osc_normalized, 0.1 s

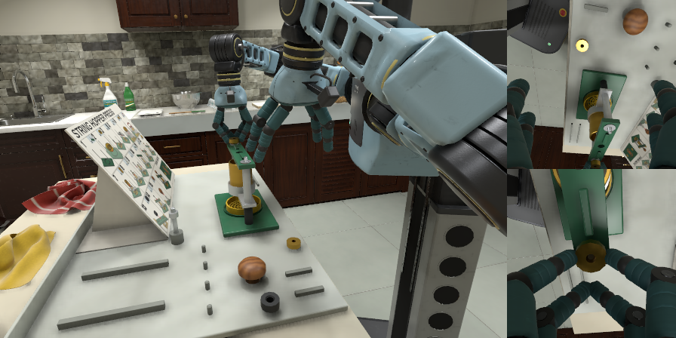R 431 -1 194, -2 0 -100, 96 28 -2, 22, tips 18 -19 130, 19 19 131, -19 4 131, -19 -7 131. L 262 258 242, 14 -21 -97, 85 53 1, 112, tips 18 66 131, 19 -66 131, -19 -67 131, -19 66 131. Base. Camera 229 754 377, 19 -92 -34, -98 -18 -4

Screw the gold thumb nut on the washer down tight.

[-0.006, -0.001, 0.000, 0.000, -0.001, -0.079, 0.87, 0.000, 0.000, 0.000, 0.000, 0.000, 0.000, 0.000, 0.000, 0.000, 0.000, 0.000, 0.000, 0.000, 0.000, 0.000, 0.000, 0.000, 0.000, -1.00, 0.000, 0.000, 0.000, 0.000, 0.000, 0.000, 0.000, 0.000, 0.000, 0.000, 0.000, 0.000, 0.000, 0.000, 0.000]
